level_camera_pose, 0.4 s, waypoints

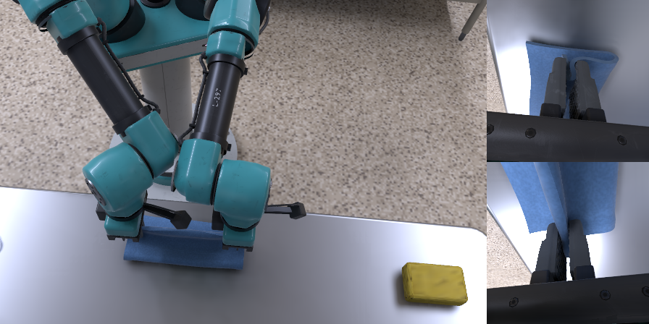R -150 850 368, 0 100 0, -6 0 -100, 8. L 45 851 357, 0 100 0, -6 0 -100, 8. Camera 1795, 6 85 52, 100 -7 0
R462712342500600500494500400008 L511713339500600500494500400008

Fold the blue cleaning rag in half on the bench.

R462715341500600500494500400006 L511716338500600500494500400007
